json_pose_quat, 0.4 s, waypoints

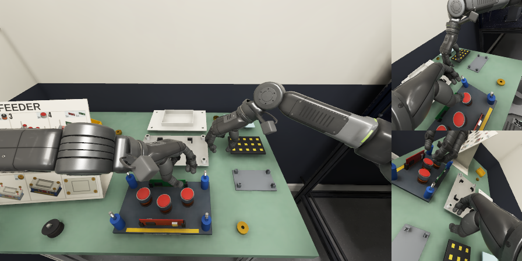R 506 -79 87, -1 0 -100, 8 100 0, 30, tips 15 24 124, 23 69 126, 6 69 125, -10 41 66, -21 39 60. L 364 32 142, -8 -34 -94, -85 52 -12, 29, tips 15 -25 124, 24 -69 125, 6 -69 125, -10 -40 64, -22 -40 58. Base. Head 1 35. Camera 140 1 491, 75 1 -66, 1 -100 0
{"right": {"position": [0.506, -0.079, 0.087], "rotation": [0.004, -0.041, -0.999, -0.002], "gripper": 0.030, "thumb": [0.015, 0.024, 0.124], "index": [0.023, 0.069, 0.126], "middle": [0.006, 0.069, 0.125], "ring": [-0.010, 0.041, 0.066], "little": [-0.021, 0.039, 0.060]}, "left": {"position": [0.364, 0.032, 0.142], "rotation": [0.121, 0.472, -0.863, 0.134], "gripper": 0.029, "thumb": [0.015, -0.025, 0.124], "index": [0.024, -0.069, 0.125], "middle": [0.006, -0.069, 0.125], "ring": [-0.010, -0.040, 0.064], "little": [-0.022, -0.040, 0.058]}, "base": [0.000, 0.000, 0.000], "head": [0.013, 0.609]}

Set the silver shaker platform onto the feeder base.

{"right": {"position": [0.499, -0.028, 0.074], "rotation": [-0.001, 0.209, -0.978, 0.000], "gripper": 0.031, "index": [0.024, 0.070, 0.126], "ring": [-0.010, 0.041, 0.065]}, "left": {"position": [0.441, 0.085, 0.139], "rotation": [0.061, 0.679, -0.723, 0.116], "ring": [-0.010, -0.040, 0.066], "little": [-0.021, -0.039, 0.057]}}
